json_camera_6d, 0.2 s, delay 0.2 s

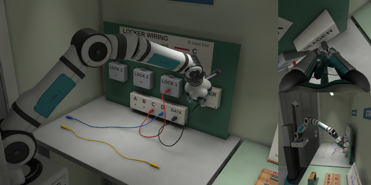R 271 26 1360, 32 49 81, -48 82 -31, 26, tips 0 20 121, -21 6 83, 15 17 150, -13 17 149, 11 14 100. Base. Camera 788, 1 -91 -41
{"arm": {"position": [0.271, 0.026, 1.360], "rotation": [0.817, 0.292, -0.497, -0.480, 0.822, -0.306], "gripper": 0.026, "thumb": [0.000, 0.020, 0.121], "index": [-0.021, 0.006, 0.083], "middle": [0.015, 0.017, 0.150], "ring": [-0.013, 0.017, 0.149], "little": [0.011, 0.014, 0.100]}, "base": [0.000, 0.000, 0.000]}

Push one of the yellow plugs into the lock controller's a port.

{"arm": {"position": [0.271, 0.026, 1.360], "rotation": [0.817, 0.292, -0.497, -0.480, 0.822, -0.306], "gripper": 0.040, "thumb": [0.000, 0.027, 0.110], "index": [-0.020, 0.006, 0.092], "middle": [0.017, 0.023, 0.149], "ring": [-0.017, 0.023, 0.148], "little": [0.017, 0.009, 0.095]}, "base": [0.000, 0.000, 0.000]}
